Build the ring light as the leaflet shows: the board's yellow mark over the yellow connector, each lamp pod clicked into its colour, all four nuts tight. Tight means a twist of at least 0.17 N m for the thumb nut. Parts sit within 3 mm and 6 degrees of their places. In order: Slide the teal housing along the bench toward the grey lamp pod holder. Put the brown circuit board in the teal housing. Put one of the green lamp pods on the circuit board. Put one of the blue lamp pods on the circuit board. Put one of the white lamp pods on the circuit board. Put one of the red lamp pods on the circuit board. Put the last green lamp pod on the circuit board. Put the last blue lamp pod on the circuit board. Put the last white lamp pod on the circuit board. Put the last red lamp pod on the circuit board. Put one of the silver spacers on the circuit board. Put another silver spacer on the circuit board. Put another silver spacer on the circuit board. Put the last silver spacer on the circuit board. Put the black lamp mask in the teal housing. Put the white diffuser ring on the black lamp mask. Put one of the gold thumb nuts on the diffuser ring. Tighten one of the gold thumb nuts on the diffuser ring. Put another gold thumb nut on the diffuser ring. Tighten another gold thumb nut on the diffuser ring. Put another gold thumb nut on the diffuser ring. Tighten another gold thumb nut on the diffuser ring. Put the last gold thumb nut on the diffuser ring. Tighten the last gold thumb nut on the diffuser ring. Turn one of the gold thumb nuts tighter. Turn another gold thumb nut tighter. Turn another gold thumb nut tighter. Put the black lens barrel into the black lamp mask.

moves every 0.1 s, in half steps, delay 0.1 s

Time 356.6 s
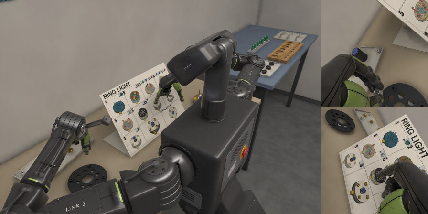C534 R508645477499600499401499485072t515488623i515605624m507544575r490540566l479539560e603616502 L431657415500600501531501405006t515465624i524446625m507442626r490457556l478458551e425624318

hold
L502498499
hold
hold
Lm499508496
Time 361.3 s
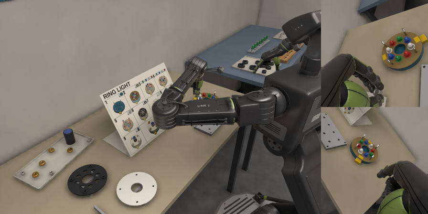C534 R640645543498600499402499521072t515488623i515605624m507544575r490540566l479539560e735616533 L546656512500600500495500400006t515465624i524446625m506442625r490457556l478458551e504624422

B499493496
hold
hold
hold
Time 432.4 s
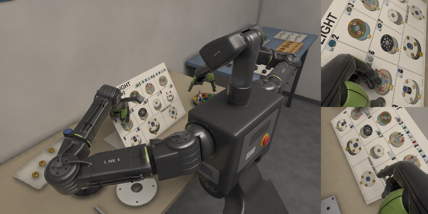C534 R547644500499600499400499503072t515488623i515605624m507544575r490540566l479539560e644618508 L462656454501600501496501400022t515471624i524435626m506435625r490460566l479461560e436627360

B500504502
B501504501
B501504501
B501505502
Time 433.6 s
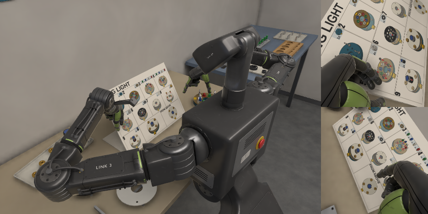C534 R541644496499600499400499502072t515488623i515605624m507544575r490540566l479539560e638618505 L456656449501600501497501400021t515471624i524435626m506435625r490460566l479461560e432627355

B501506502
B501505502
B501505502
B501505502
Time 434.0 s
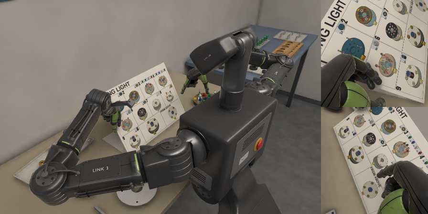C534 R538644495499600499400499501072t515488623i515605624m507544575r490540566l479539560e635618504 L454656447501600501498501400021t515471624i524435626m506435625r490460566l479461560e430627352

B500505502
B500505501
B501505501
B501505502
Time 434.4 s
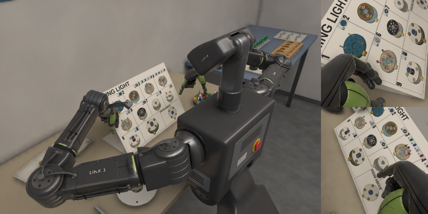C534 R536644493499600499400499501072t515488623i515605624m507544575r490540566l479539560e633618503 L452656445501600501498501400021t515471624i524435626m506435625r490460566l479461560e429627350

B501504502
B500504501
B500504501
B500504501
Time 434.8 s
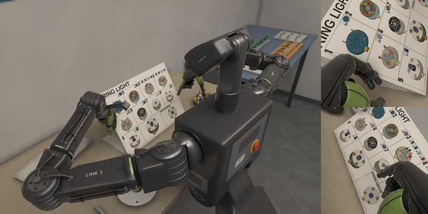C534 R534644492499600499400499500072t515488623i515605624m507544575r490540566l479539560e631618503 L450656444501600501499501400021t515471624i524435626m506435625r490460566l479461560e427627349

B501503501
B501503501
B500503501
hold
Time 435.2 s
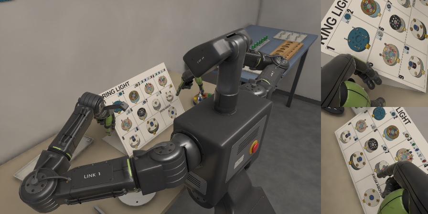C534 R532644491499600499400499500072t515488623i515605624m507544575r490540566l479539560e629618502 L449656442501600501499501400021t515471624i524435626m506435625r490460566l479461560e426627347

B500502501
hold
B501501501
B501501501
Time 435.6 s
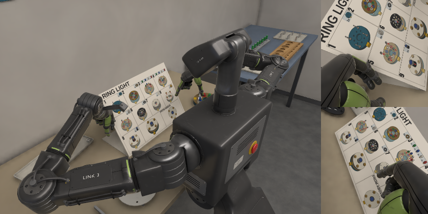C534 R531644490499600499400499500072t515488623i515605624m507544575r490540566l479539560e628618502 L448656441501600501500501400021t515471624i524435626m506435625r490460566l479461560e426627346

hold
hold
B500506502
B502519506
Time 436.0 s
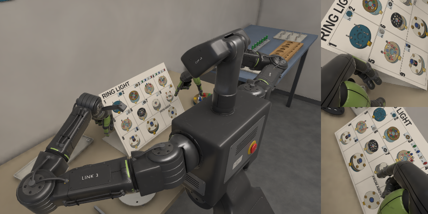C534 R531644490499600499400499499072t515488623i515605624m507544575r490540566l479539560e628618502 L447656441501600501500501400021t515471624i524435626m506435625r490460566l479461560e426627346

B504532510
B505537513
B504531511
B502518506
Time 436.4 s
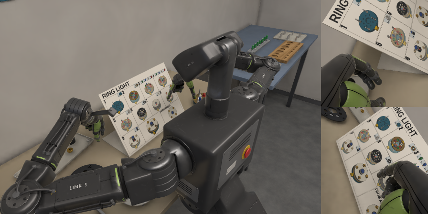C534 R519644482499600499400499497072t515488623i515605624m507544575r490540566l479539560e615618497 L437656431501600501503501400021t515471624i524435626m506435625r490460566l479461560e418627334

hold
hold
hold
hold
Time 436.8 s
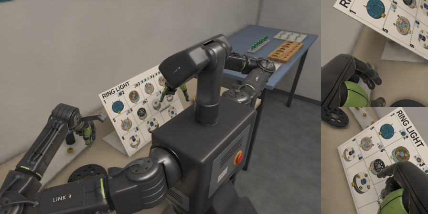C534 R515644479499600499400499496072t515488623i515605624m507544575r490540566l479539560e612618493 L433656427501600501503501400021t515471624i524435626m506435625r490460566l479461560e414627332

hold
hold
hold
hold
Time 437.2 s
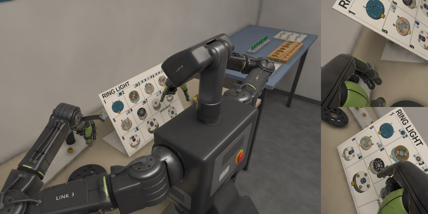C534 R514644479499600499400499496072t515488623i515605624m507544575r490540566l479539560e611618494 L433656427501600501504501400021t515471624i524435626m506435625r490460566l479461560e415627331

hold
L501498499
hold
hold
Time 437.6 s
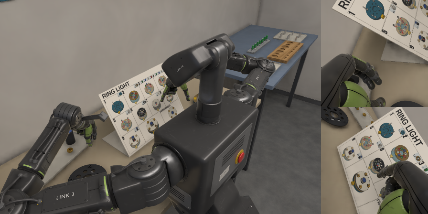C534 R515644479499600499400499496072t515488623i515605624m507544575r490540566l479539560e611618494 L433656427501600501504501400021t515471624i524435626m506435625r490460566l479461560e415627331

hold
hold
hold
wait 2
Re503488497 L500498500e501492499
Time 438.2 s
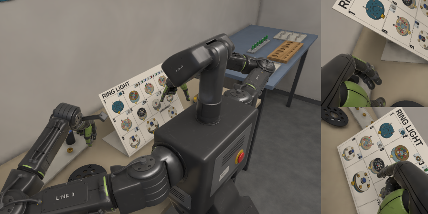C534 R514644479499600499400499496072t515488623i515605624m507544575r490540566l479539560e611618494 L433656427501600501504501400021t515471624i524435626m506435625r490460566l479461560e415627331

L497500506500502500500
L495504515500506500500
L489512529500512500500
L482512546500518500500
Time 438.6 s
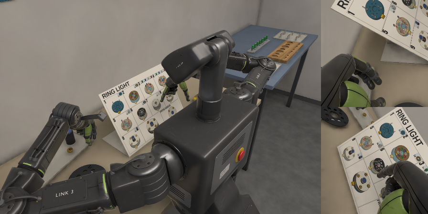C534 R514645479499600499400499496072t515488623i515605624m507544575r490540566l479539560e611616494 L432657430501600500500500400021t515471624i524435626m506435625r490460566l479461560e415627333

L477518561500524500500
L473524571501530501500
L471524575501530501500
L471522575500530500500
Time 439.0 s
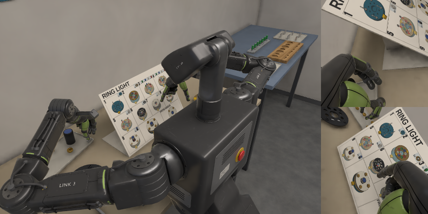C534 R514644479499600499400499496072t515488623i515605624m507544575r490540566l479539560e611616494 L426662444501600500481500402021t515471624i524435626m506435625r490460566l479461560e414630345

L470522574501530501500
L471522569501528501500
L476526554501524501500
L480528540501518501500
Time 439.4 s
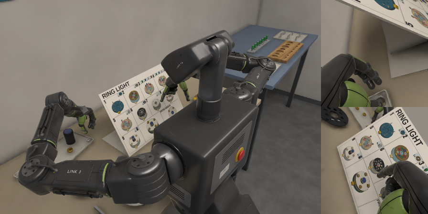C534 R514644479499600499400499496072t515488623i515605624m507544575r490540566l479539560e611616494 L420667460501600499460500409021t515471624i524435626m506435625r490460566l479461560e416633364

L482532525
L484534515501502501500
L484536509
L487534506
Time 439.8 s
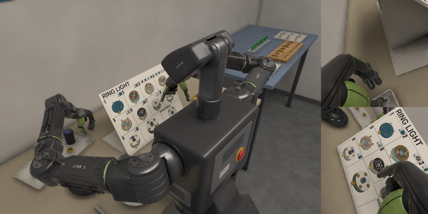C534 R515644479499600499400499496072t515488623i515605624m507544575r490540566l479539560e611616494 L416675466501600500454500411021t515471624i524435626m506435625r490460566l479461560e419635373

L491528505
L494518503e503502506
L497508500
hold
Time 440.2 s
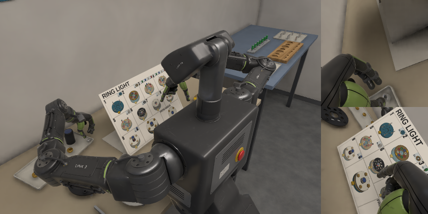C534 R515645479499600499400499496072t515488623i515605624m507544575r490540566l479539560e612616494 L414681467500600500454500411021t515471624i524435626m506435625r490460566l479461560e420638375

hold
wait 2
L497498497
hold
L500496497
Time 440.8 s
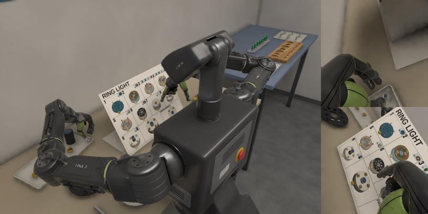C534 R515644479499600499400499496072t515488623i515605624m507544575r490540566l479539560e611616494 L414681467500600500454500411021t515471624i524435626m506435625r490460566l479461560e420637375

hold
hold
hold
L497504494
L496512493
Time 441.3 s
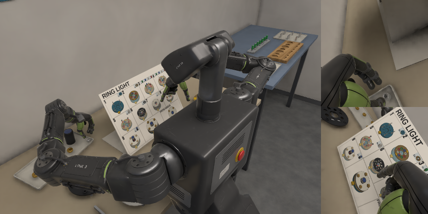C534 R515644479499600499400499496072t515488623i515605624m507544575r490540566l479539560e611616494 L414681467500600500454500411021t515471624i524435626m506435625r490460566l479461560e420637375

L495518491
L495520491
L496518493
L499514496
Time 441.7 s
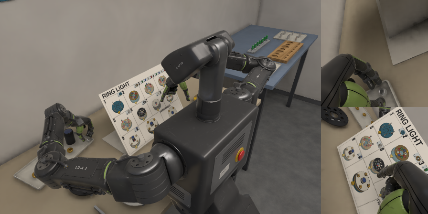C534 R515644479499600499400499496072t515488623i515605624m507544575r490540566l479539560e611616494 L413686466500600500454500411021t515471624i524435626m506435625r490460566l479461560e420639375

L500510497
L500508497
L500504497
hold
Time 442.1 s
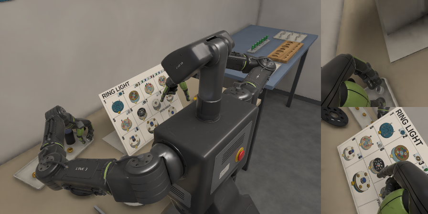C534 R515644479499600499400499496072t515488623i515605624m507544575r490540566l479539560e611616494 L413688466500600500454500411021t515471624i524435626m506435625r490460566l479461560e421641374

hold
L499498496
L499498493
L498498491
L496498490
L496498490
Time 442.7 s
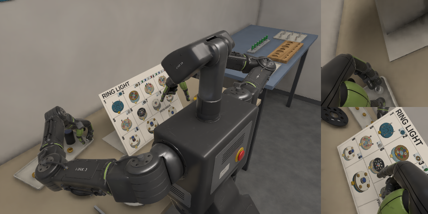C534 R515644479499600499400499496072t515488623i515605624m507544575r490540566l479539560e611616494 L412688465500600500454500411021t515471624i524435626m506435625r490460566l479461560e420641374

L498498491
L498498491
L496498490
L498498491
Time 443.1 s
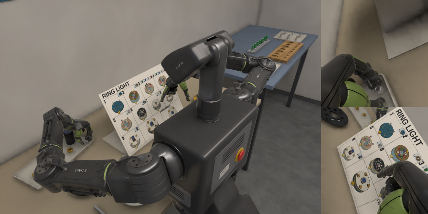C534 R515644479499600499400499496072t515488623i515605624m507544575r490540566l479539560e611616494 L411688463500600500454500411021t515471624i524435626m506435625r490460566l479461560e420641372

hold
hold
L503500500
L504502502
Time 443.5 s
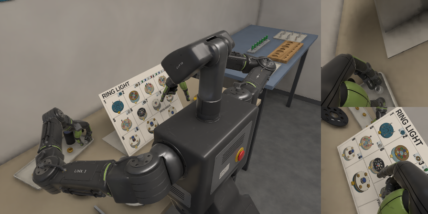C534 R515644479499600499400499496072t515488623i515605624m507544575r490540566l479539560e611616494 L411688463500600500454500411021t515471624i524435626m506435625r490460566l479461560e420641372

L506502503
L504502504
hold
hold
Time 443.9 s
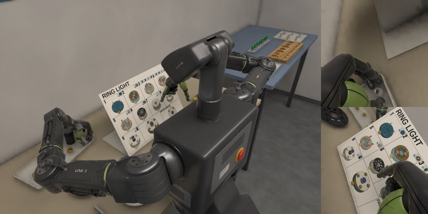C534 R515644479499600499400499496072t515488623i515605624m507544575r490540566l479539560e611616494 L412689464500600500454500411021t515471624i524435626m506435625r490460566l479461560e420642373

hold
Lt500495500i500507500m500505500
hold
Lt500495500i500507499m500505500
Lt500495500i500507499m500505500
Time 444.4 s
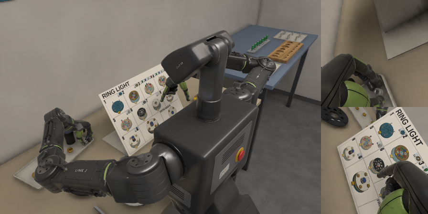C534 R515644479499600499400499496072t515488623i515605624m507544575r490540566l479539560e611616494 L412689464500600500454500411012t515467624i524441626m506439625r490460566l479461560e420642373

Lt500496500i500506500m500505500
Lt500500499i500503500m500503500
Lt500495498i499501499m500502498l500500499
Lt501491497i499502498m500503498r500500497l500500497
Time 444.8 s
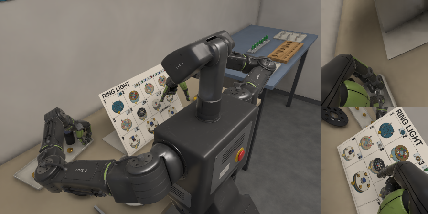C534 R515644479499600499400499496072t515488623i515605624m507544575r490540566l479539560e611616494 L412689464500600500454500411008t515467625i524445626m506442626r490460566l479461560e420642373

Li499501499l501500497
Li499503499r500500497
Lr500500497l501499498
Ll500500498
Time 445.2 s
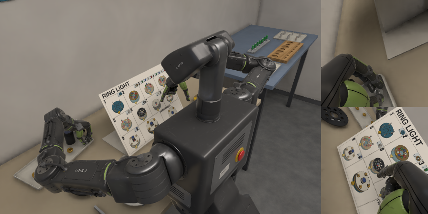C534 R515644479499600499400499496072t515488623i515605624m507544575r490540566l479539560e611616494 L412689464500600500454500411007t515464624i524444625m506442626r490460563l479461557e420642373

Lr500500497l500500498
Lr500499497l500500498
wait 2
Lm500504498r500499499l500499499
hold
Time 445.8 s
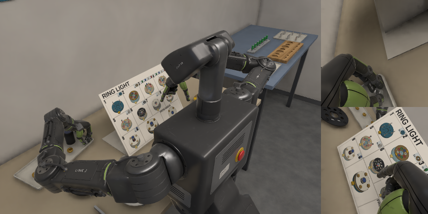C534 R515644479499600499400499496072t515488623i515605624m507544575r490540566l479539560e611616494 L412689464500600500454500411007t515464624i524444625m506442626r490459559l479460554e420642373

hold
L500492497t500493498r500499499l500499499
L500486497
L500482497
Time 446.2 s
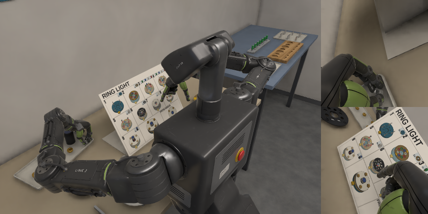C534 R515644479499600499400499496072t515488623i515605624m507544575r490540566l479539560e611616494 L412689464500600500454500411007t515464624i524444625m507442625r490459558l478459553e420642373

L502480496
L502476493
L501472489
L504464480
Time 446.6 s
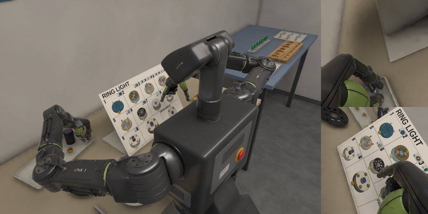C534 R515644479499600499400499496072t515488623i515605624m507544575r490540566l479539560e611616494 L412685463500600500454500411007t515464624i524444625m507442625r490458557l478458552e420640372

L507456472e486480472
L507452464
L509450459
L515452460500494500500
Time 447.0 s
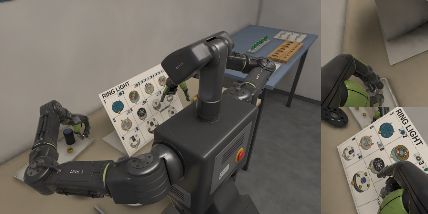C534 R515645479499600499400499496072t515488623i515605624m507544575r490540566l479539560e611617494 L413676458500600500454500411007t515464624i524444625m507442625r490458557l478458552e417636366

L520458457499488499500
L528464450500480497500
L534468445501472499500
L541472441500470500500
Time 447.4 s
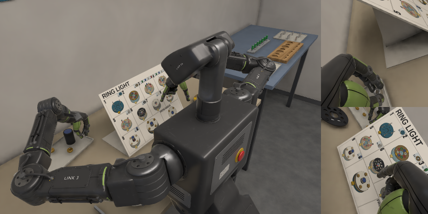C534 R515644479499600499400499496072t515488623i515605624m507544575r490540566l479539560e611617494 L418667449500600500463500407007t515464624i524444625m507442625r490458557l478458552e414633355

L543472440500470500500e499480433
L541472444501468499500
L539474448500470497500
L535476455499476499500
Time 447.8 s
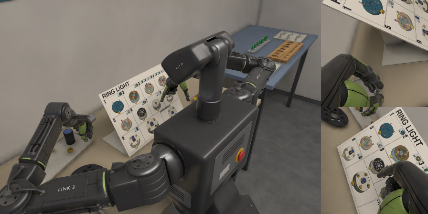C534 R515644479499600499400499496072t515488623i515605624m507544575r490540566l479539560e611617494 L426661436500600501486501401007t515464624i524444625m507442625r490458557l478458552e414630339

L527480462499480499500
L518486473499486499500
L512490484500492500500
L506494492500496500500
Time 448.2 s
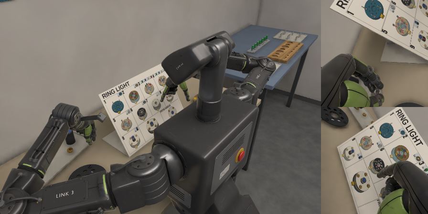C534 R514644479499600499400499496072t515488623i515605624m507544575r490540566l479539560e611617494 L432657428501600501501501400007t515464624i524444625m507442625r490458557l478458552e415627332

hold
hold
hold
hold
hold
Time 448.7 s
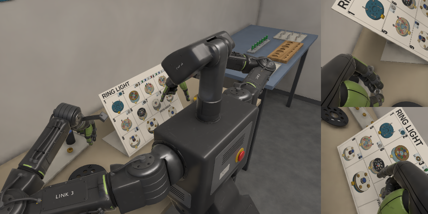C534 R514644479499600499400499496072t515488623i515605624m507544575r490540566l479539560e611617494 L433656428501600501503501400007t515464624i524444625m507442625r490458557l478458552e415627331

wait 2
B500499500
B499494498
B498486495
B497478493
B496471490
